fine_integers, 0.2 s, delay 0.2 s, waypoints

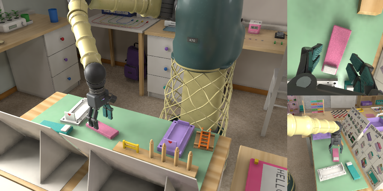R 802 -186 68, 0 0 -100, 99 -13 0, 76. Camera 1536 445 774, -74 -42 -52, -49 87 -1
80205,-18576,6765,-23625,-20625,-15,7590

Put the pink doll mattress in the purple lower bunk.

80132,-18543,4092,-23607,-20638,-2,7591
